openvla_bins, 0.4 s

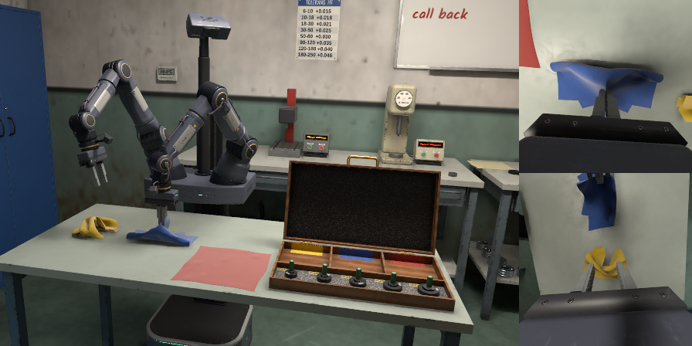R -588 31 1590, 22 96 19, -19 23 -95, 40. L -356 179 1578, -3 97 24, -98 -7 16, 2. Base. Camera 636, 3 -97 -24

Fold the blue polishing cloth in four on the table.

128 128 128 128 128 128 93 127 145 132 128 128 128 0 128 128 128
